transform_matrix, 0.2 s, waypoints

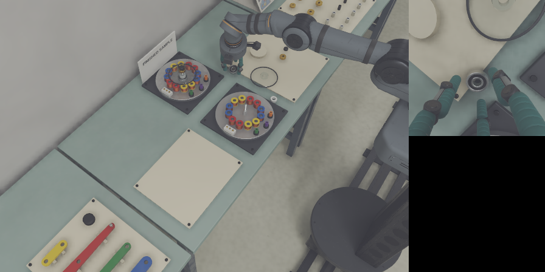R 765 3 887, 12 -25 -96, -97 18 -17, 53. Base. Camera 176 924 2035, 35 -42 -84, -79 -61 -2
matrix: -0.211 -0.970 0.124 0.765 -0.953 0.176 -0.248 0.003 0.219 -0.170 -0.961 0.887; gripper: 0.053
base: 0.000 0.000 0.000

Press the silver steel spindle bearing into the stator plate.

matrix: -0.218 -0.968 0.122 0.765 -0.952 0.184 -0.245 0.000 0.215 -0.170 -0.962 0.872; gripper: 0.029
